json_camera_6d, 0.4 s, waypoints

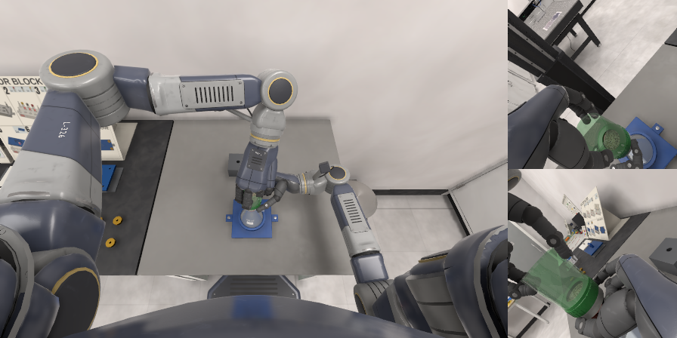R -3 84 586, -74 65 -20, -67 -65 37, 30, tips 15 17 124, 15 78 125, 6 45 63, -10 43 56, -22 42 51. L -9 49 513, 1 50 87, 30 -83 47, 47, tips 19 -12 124, 23 -75 125, 5 -75 125, -10 -43 56, -22 -42 51. Base. Head 0 60. Camera 704, 0 -50 -87
{"right": {"position": [-0.003, 0.084, 0.586], "rotation": [-0.113, -0.404, -0.908, -0.667, -0.647, 0.370], "gripper": 0.030, "thumb": [0.015, 0.017, 0.124], "index": [0.015, 0.078, 0.125], "middle": [0.006, 0.045, 0.063], "ring": [-0.010, 0.043, 0.056], "little": [-0.022, 0.042, 0.051]}, "left": {"position": [-0.009, 0.049, 0.513], "rotation": [-0.955, -0.254, 0.151, 0.296, -0.831, 0.472], "gripper": 0.047, "thumb": [0.019, -0.012, 0.124], "index": [0.023, -0.075, 0.125], "middle": [0.005, -0.075, 0.125], "ring": [-0.010, -0.043, 0.056], "little": [-0.022, -0.042, 0.051]}, "base": [0.000, 0.000, 0.000], "head": [0.000, 1.047]}

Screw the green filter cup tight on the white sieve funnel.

{"right": {"position": [-0.002, 0.085, 0.587], "rotation": [-0.113, -0.402, -0.909, -0.673, -0.642, 0.368], "gripper": 0.015, "thumb": [0.015, 0.049, 0.115], "index": [0.018, 0.047, 0.117], "middle": [0.006, 0.044, 0.063], "ring": [-0.010, 0.042, 0.056], "little": [-0.022, 0.042, 0.051]}, "left": {"position": [-0.010, 0.050, 0.513], "rotation": [-0.926, -0.325, 0.191, 0.376, -0.805, 0.458], "gripper": 0.032, "thumb": [0.012, -0.046, 0.116], "index": [0.023, -0.058, 0.121], "middle": [0.006, -0.060, 0.120], "ring": [-0.010, -0.043, 0.056], "little": [-0.021, -0.042, 0.051]}, "base": [0.000, 0.000, 0.000], "head": [0.000, 1.047]}
